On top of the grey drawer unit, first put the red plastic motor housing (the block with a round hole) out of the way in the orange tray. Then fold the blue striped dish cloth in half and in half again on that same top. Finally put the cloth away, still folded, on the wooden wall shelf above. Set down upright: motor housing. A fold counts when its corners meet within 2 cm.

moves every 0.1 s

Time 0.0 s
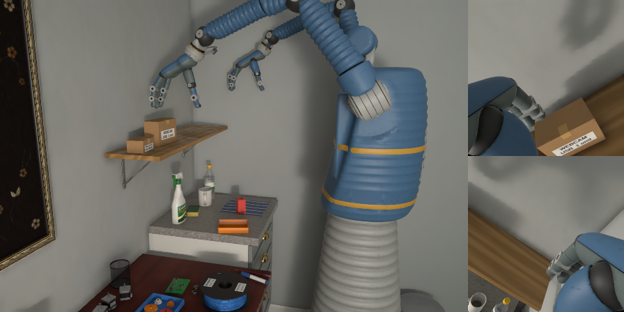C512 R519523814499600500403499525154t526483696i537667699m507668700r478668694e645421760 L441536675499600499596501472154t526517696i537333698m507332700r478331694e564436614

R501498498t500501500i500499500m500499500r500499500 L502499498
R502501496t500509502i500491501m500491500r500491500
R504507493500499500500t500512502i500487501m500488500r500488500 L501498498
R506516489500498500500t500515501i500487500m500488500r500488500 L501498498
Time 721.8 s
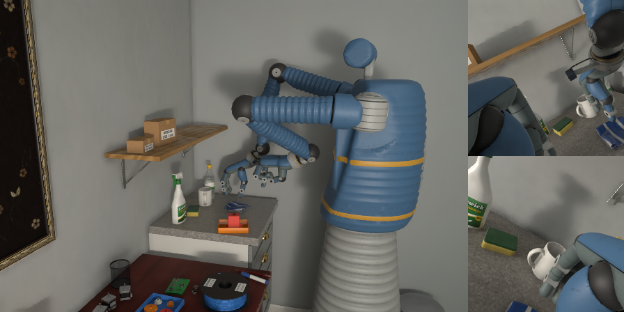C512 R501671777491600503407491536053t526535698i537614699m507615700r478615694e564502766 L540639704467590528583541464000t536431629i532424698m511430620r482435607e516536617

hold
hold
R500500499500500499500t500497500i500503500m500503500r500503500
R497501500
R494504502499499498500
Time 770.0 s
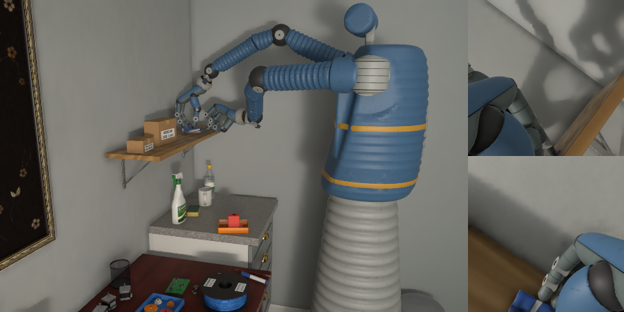C512 R438571782503600499403503525035t526544697i537606699m507606699r478606694e565455749 L465580787425562522543572446000t537430629i532423698m511430620r482435607e534508654

R498492499501500503500
R499491498
R500489498
R500486498
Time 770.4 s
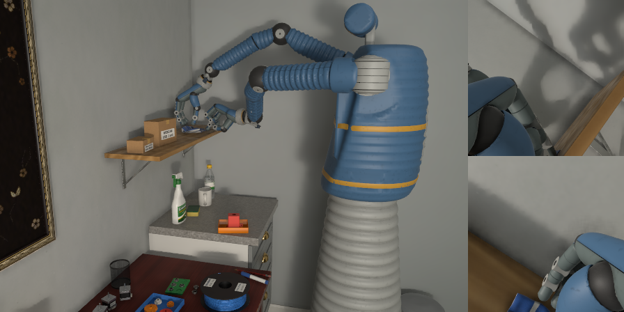C512 R437569782500600500403500525035t526544697i537606699m507606699r478606694e566454749 L465580787425562522543572446000t537430629i532423698m511430620r482435607e534508654

R500484498
R500484498
R501485498500500499500
R501486498
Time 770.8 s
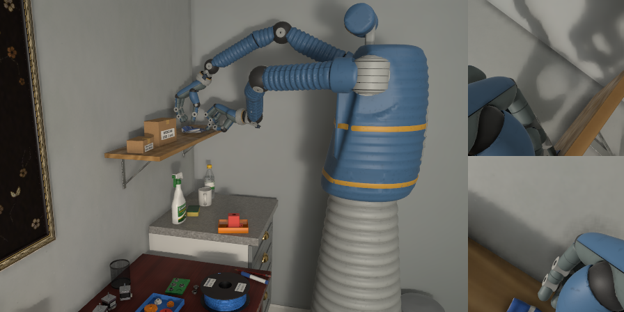C512 R436564782501600500403501525035t526544697i537606699m507606699r478606694e566452749 L465580787425562522543572446000t537430629i532423698m511430620r482435607e534508654

R502485498500500498500
R503486498499500497500
R504487498499500497500
R504488498499500497500
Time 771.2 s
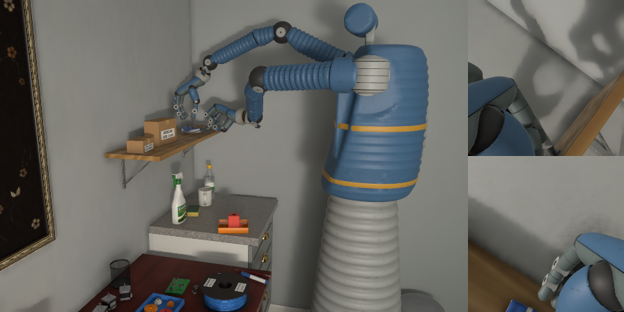C512 R437560782504600499403504526035t526544697i537606699m507606699r478607694e567452748 L465580787425562522543572446000t537430629i532423698m511430620r482435607e534508654

R504490498
R504491498500500498500
R503493498
hold
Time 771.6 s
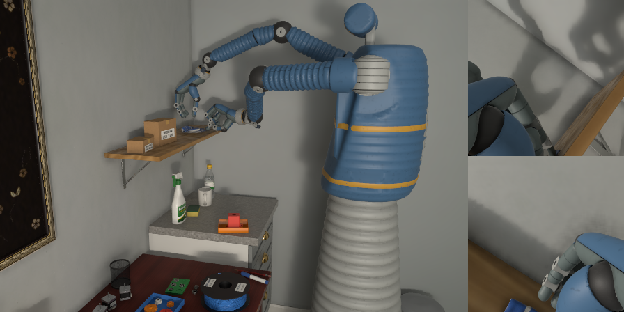C512 R438558782506600499404506526035t526544697i537606699m507606699r478607694e567451748 L465580787425562522543572446000t537430629i532423698m511430620r482435607e534508654

hold
hold
L503498498
L505497498
L507497497
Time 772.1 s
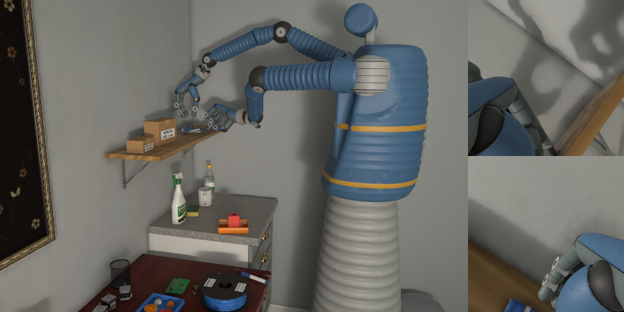C512 R438558782506600499404507526035t526544697i537606699m507606699r478607694e567452748 L466580787425562523543572446000t537430629i532423698m511430620r482435607e534508654

L509496496
R503497499 L510495495
R505497502 L512494494
R508496506 L512494494
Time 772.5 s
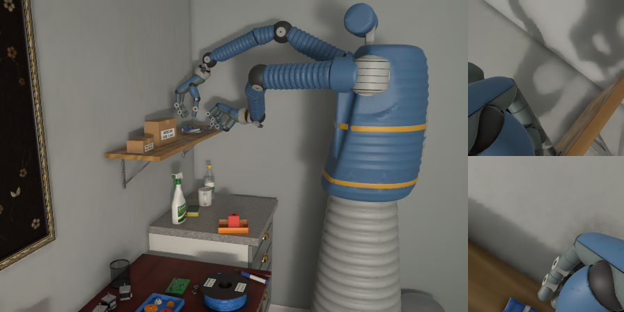C512 R438558783506600499404506526035t526544697i537606699m507606699r478607694e567451748 L469579786425562523543572446000t537430629i532423698m511430620r482435607e534507654

R512496509499500499500 L512494494
R514495512 L511495493
R515495514 L511495492
R516495515 L510495490
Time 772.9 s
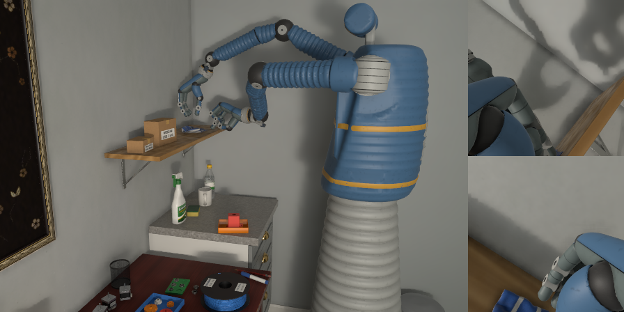C512 R442557788507600498404507525035t526544697i537606699m507606699r478607694e569449752 L473578784425562523543572446000t537430629i532423698m511430620r482435607e533505653

R516495515500500499500 L509494489
R516494514 L508494488
R517494515 L508494487e496502494
R517495515500500499500 L507495486
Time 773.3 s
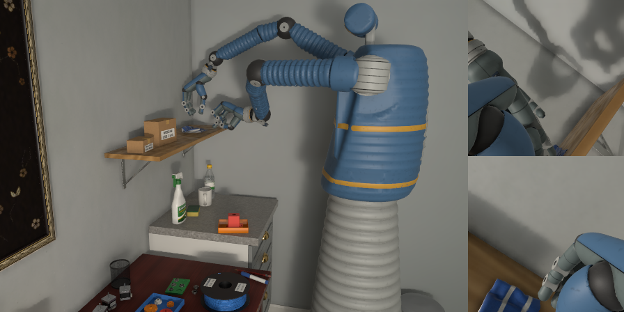C512 R447556794508600498404508525035t526544697i537606699m507606699r478607694e572446756 L476576781425562523543572446000t537430629i532423698m511430620r482435607e532502651

R516495515499500498500 L506495485
R515495515 L506495485
R515495515 L506495485
R515495514500500499500 L505495485
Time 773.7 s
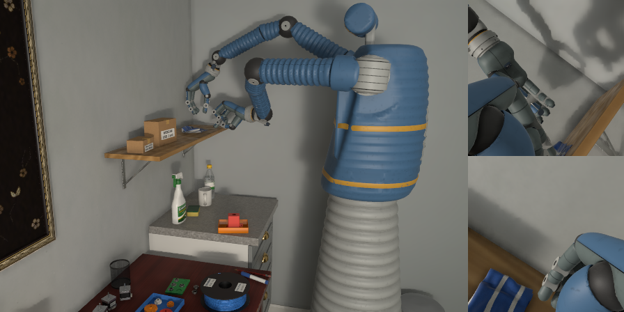C512 R452555799509600497404510525035t526544697i537606699m507606699r478607694e575444760 L477575777425562523543572446000t537430629i532423698m511430620r482435607e529500647

R514495512 L503495486
R511496509500500499500 L502495488
R508496505 L502496491
R505497503
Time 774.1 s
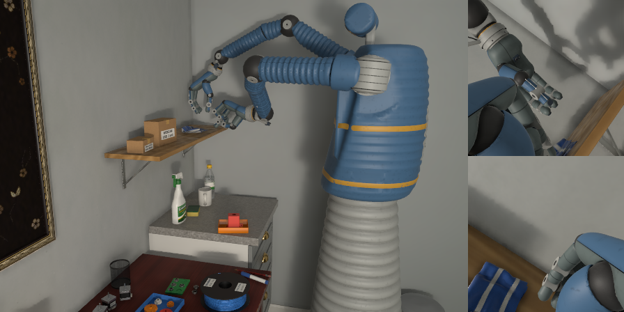C512 R456554803510599497404510525035t526544697i537606699m507606699r478607694e577442763 L478574773425562523543572446000t537430629i532423698m511430620r482435607e528498644

hold
hold
L501498498
hold
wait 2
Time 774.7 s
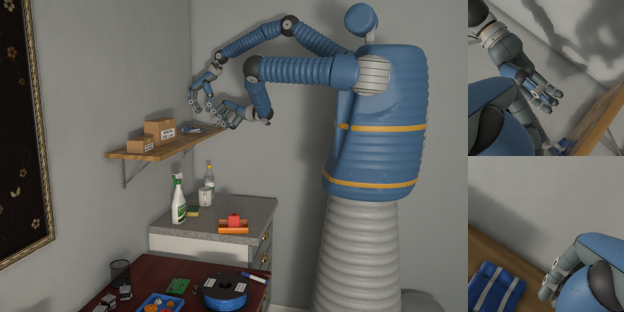C512 R456554803510599497404511525035t526544697i537606699m507606699r478607694e578442763 L478574772425562522543572446000t537430629i532423698m511430620r482435607e528498644

R502497497
hold
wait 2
Rt500495500i500505500m500505500r500505500 L504498496
Rt500493500i500506500m500506500r500506500 L508498494
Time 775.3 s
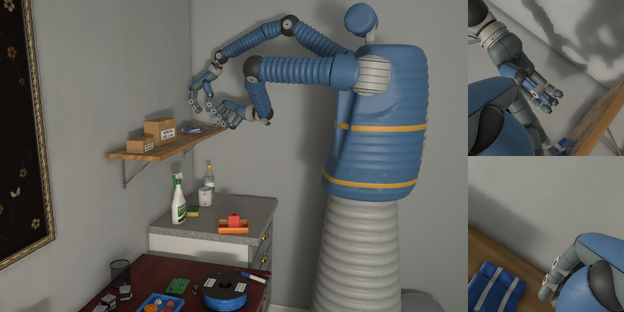C512 R456554803510599497404511525037t526543697i537607699m507607699r478608694e578442763 L478574772425562522543572446000t537430629i532423698m511430620r482435607e528498644

L514497490
L518496487
R501497495500499501500 L522495484e498501497
R501497493500498502500 L525496483e498500496
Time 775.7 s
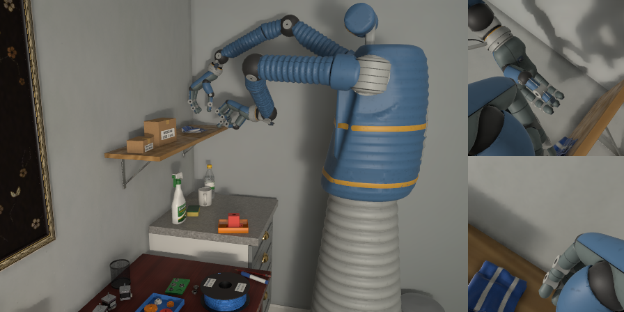C512 R456554803510599497404511525048t526538697i537611699m507612699r478612694e578442763 L482574770425562523543572446000t537430629i532423698m511430620r482435607e527496643

R501498490500496503500 L528496481e498500496
R502500487500495504500 L529497481e499500498
R502503485500493505500 L528497481e499500498
R502504483500493506500 L527497481e499500499
